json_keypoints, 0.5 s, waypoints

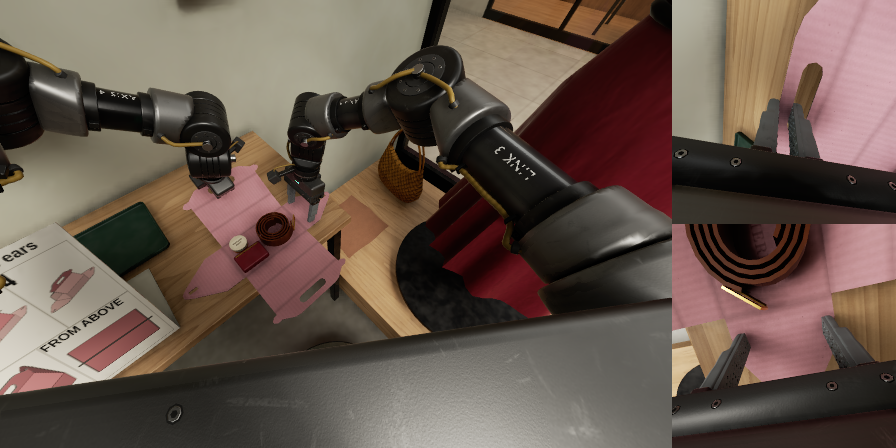R 558 35 16, -15 21 -97, 81 59 0, 80. L 617 259 94, 48 35 -80, -65 -47 -60, 12. Base. Camera 119 -9 601, 54 -7 -84, -13 -99 0
{"right": {"points": [575.3, 10.1, 132.1, 517.0, 5.7, 16.0, 598.1, 64.3, 16.2]}, "left": {"points": [559.3, 216.9, 190.4, 606.9, 251.8, 84.7, 627.9, 267.0, 104.1]}, "base": [0.0, 0.0, 0.000]}

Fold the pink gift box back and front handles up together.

{"right": {"points": [559.0, 5.2, 162.9, 517.0, 12.8, 46.8, 565.7, 47.9, 47.0]}, "left": {"points": [600.1, 246.1, 174.2, 620.9, 262.1, 56.1, 643.9, 278.7, 66.3]}, "base": [0.1, 0.0, 0.001]}
